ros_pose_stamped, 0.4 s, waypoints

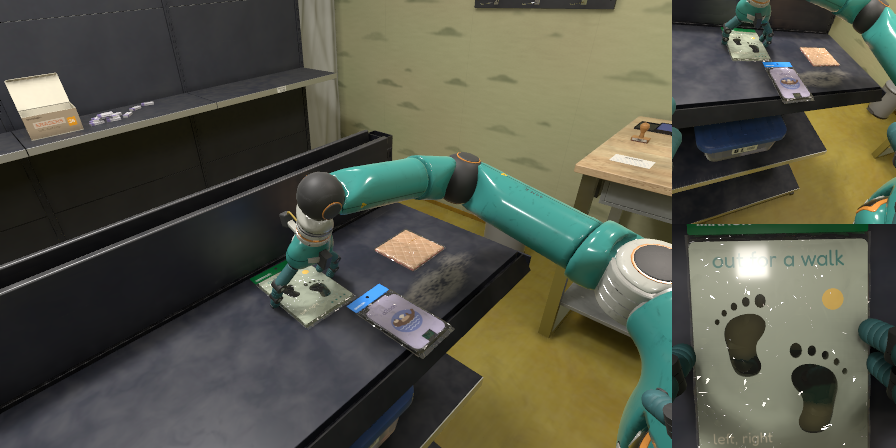R 586 -376 1018, 23 -27 -94, -71 -70 3, 105, tips 0 -65 146, 12 54 147, -12 60 146. L 334 71 1231, 27 -90 -35, -91 -35 20, 126, tips 0 75 145, 12 -74 147, -12 -74 147. Camera 476 230 1517, 6 -85 -52, -100 -3 -5
right_pose: {position: {x: 0.5859, y: -0.3760, z: 1.0180}, orientation: {x: 0.909, y: -0.375, z: 0.160, w: 0.084}}
right_gripper: {position: 0.1049}
right_thumb: {thumb_x: 0.0000, thumb_y: -0.0650, thumb_z: 0.1457}
right_index: {index_x: 0.0115, index_y: 0.0536, index_z: 0.1469}
right_middle: {middle_x: -0.0115, middle_y: 0.0605, middle_z: 0.1462}
left_pose: {position: {x: 0.3339, y: 0.0705, z: 1.2312}, orientation: {x: 0.709, y: -0.416, z: 0.418, w: 0.388}}
left_gripper: {position: 0.1261}
left_thumb: {thumb_x: 0.0000, thumb_y: 0.0752, thumb_z: 0.1454}
left_index: {index_x: 0.0115, index_y: -0.0741, index_z: 0.1465}
left_middle: {middle_x: -0.0115, middle_y: -0.0741, middle_z: 0.1465}

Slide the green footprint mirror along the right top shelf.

right_pose: {position: {x: 0.5852, y: -0.3764, z: 1.0180}, orientation: {x: 0.910, y: -0.375, z: 0.159, w: 0.083}}
right_gripper: {position: 0.1138}
right_thumb: {thumb_x: 0.0000, thumb_y: -0.0699, thumb_z: 0.1453}
right_index: {index_x: 0.0115, index_y: 0.0591, index_z: 0.1469}
right_middle: {middle_x: -0.0115, middle_y: 0.0653, middle_z: 0.1463}
left_pose: {position: {x: 0.3341, y: 0.0704, z: 1.2312}, orientation: {x: 0.709, y: -0.416, z: 0.418, w: 0.387}}
